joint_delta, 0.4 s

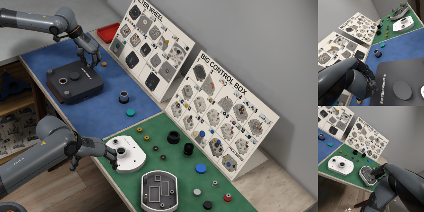R joints 77 120 -63 120 -78 61 -156, 465 -317 1096, 0 0 -100, 100 0 0, 96, tips 17 -13 122, 29 106 123, 6 107 125, -18 107 121. L joints 39 80 -34 108 89 -57 -3, 602 298 954, 0 0 -100, -81 59 0, 13, tips 17 -32 123, 25 -63 125, 6 -62 124, -13 -41 60. Torso joints 596. Base. Camera 291 -1117 2180, 30 64 -71, 93 -35 8

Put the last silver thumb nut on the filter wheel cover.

R500500500500499500500500 L453547539472573507418487t500495499i500503500m500501499r500500500 B500500500
